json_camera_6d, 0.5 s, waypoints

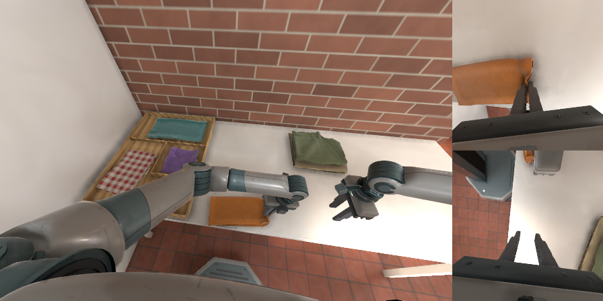R 423 237 630, 0 64 77, 14 -76 63, 39. L 187 287 750, -19 62 76, 98 14 13, 7. Base. Head 8 50. Camera 1577, 0 -64 -77
{"right": {"position": [0.423, 0.237, 0.630], "rotation": [-0.990, -0.105, 0.094, 0.141, -0.760, 0.635], "gripper": 0.039}, "left": {"position": [0.187, 0.287, 0.750], "rotation": [0.027, -0.770, 0.637, 0.981, 0.141, 0.130], "gripper": 0.007}, "base": [0.000, 0.000, 0.000], "head": [0.138, 0.872]}

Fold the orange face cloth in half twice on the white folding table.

{"right": {"position": [0.423, 0.237, 0.631], "rotation": [-0.991, -0.104, 0.086, 0.135, -0.760, 0.636], "gripper": 0.039}, "left": {"position": [0.182, 0.282, 0.746], "rotation": [0.026, -0.769, 0.639, 0.989, 0.113, 0.095], "gripper": 0.007}, "base": [0.000, 0.000, 0.000], "head": [0.137, 0.872]}
